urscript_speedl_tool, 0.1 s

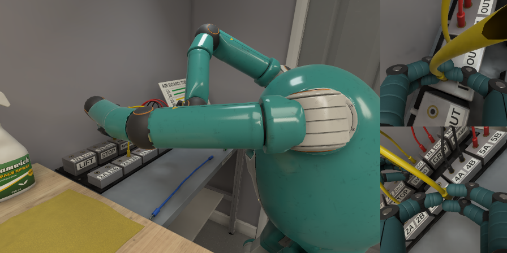R -96 286 746, -50 56 66, 86 39 33, 0, tips 0 -9 130, 12 12 131, -12 5 130. L -299 337 828, -3 69 72, 94 27 -22, 0, tips 0 9 129, 12 4 128, -12 -12 131. Base. Camera 1262, 1 33 94, 100 -3 0

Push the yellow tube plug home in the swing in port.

speedl(in_tool([0.000, 0.000, 0.000, 0.00, 0.00, 0.00]), a=5) # right
rq_move(255) # right
set_thumb([0.000, 0.000, 0.000]) # right
set_index([0.000, 0.000, 0.000]) # right
set_middle([0.000, 0.000, 0.000]) # right
speedl(in_tool([-0.005, 0.005, 0.013, 0.00, 0.00, 0.00]), a=5) # left
rq_move(255) # left
set_thumb([0.000, 0.000, 0.000]) # left
set_index([0.000, 0.000, 0.000]) # left
set_middle([0.000, 0.000, 0.000]) # left
set_base([0.000, 0.000, 0.00])
